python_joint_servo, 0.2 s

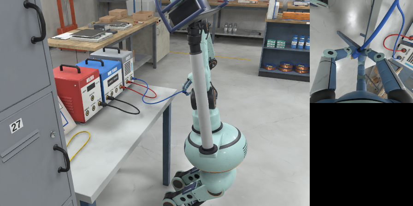R joints 85 8 137 57 56 -110, 145 -292 934, 55 11 -83, 81 -33 49, 7, tips 0 -24 145, 5 2 147, -5 2 147. Torso joints 200. Base. Camera -302 1352 1696, 33 -83 -45, -93 -36 -1
arm.servo_j([1.487, 0.141, 2.385, 0.989, 0.979, -1.925])
arm.gripper.move(0.007)
arm.move_thumb(0.000, -0.024, 0.145)
arm.move_index(0.005, 0.002, 0.147)
arm.move_middle(-0.005, 0.002, 0.147)
torso.move(0.200)
base.move(0.000, 0.000, 0.000)

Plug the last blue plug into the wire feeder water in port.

arm.servo_j([1.390, 0.015, 2.388, 0.926, 0.937, -1.967])
arm.gripper.move(0.039)
arm.move_thumb(0.000, 0.005, 0.128)
arm.move_index(-0.033, -0.019, 0.107)
arm.move_middle(0.034, -0.019, 0.106)
